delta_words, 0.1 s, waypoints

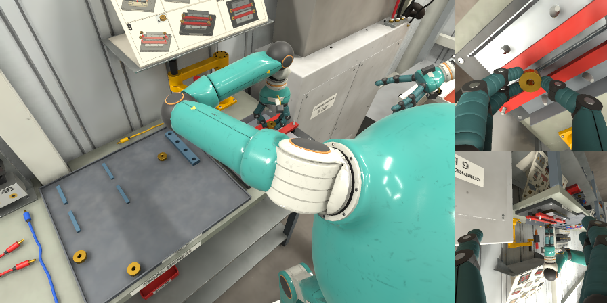R 526 532 728, -83 56 2, -2 0 -100, 126, tips 0 -75 146, 12 74 147, -12 74 147. L 142 588 655, 2 100 0, -100 2 -2, 21, tips 0 20 145, 12 -18 147, -12 -18 146. Base. Camera 683, 0 74 67, 100 0 0

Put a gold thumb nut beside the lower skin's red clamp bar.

R right 0 tipaway 0t500500500i500500500m500500500 L right 26 up 1 away 14 cw 2 close 15t500485495i500512496m500512496 B500500500
